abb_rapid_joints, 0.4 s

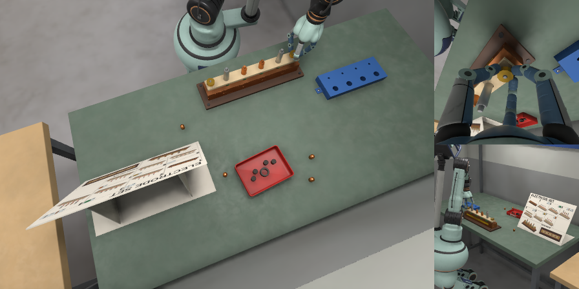R joints -57 3 117 -15 59 44, 208 289 88, 1 -11 -99, 93 36 -3, 22, tips 0 -21 146, 14 10 145, -6 19 144. Torso joints 166. Base. Camera 716 -91 760, -30 4 -95, 19 98 -2
MoveAbsJ [-57.0,2.8,117.5,-15.0,59.4,43.9], vmax, fine, tool0;
g_MoveTo 22.2;
Set_thumb [0.0,-20.5,146.4];
Set_index [14.1,9.8,145.0];
Set_middle [-6.1,18.7,143.7];
Set_torso [165.8];
Set_base [0.0,0.0,0.0];

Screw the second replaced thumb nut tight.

MoveAbsJ [-56.8,2.3,118.1,-15.2,59.0,99.1], vmax, fine, tool0;
g_MoveTo 7.7;
Set_thumb [0.0,-5.5,140.4];
Set_index [5.0,-0.2,140.0];
Set_middle [-1.4,4.6,138.1];
Set_base [0.0,0.1,0.0];
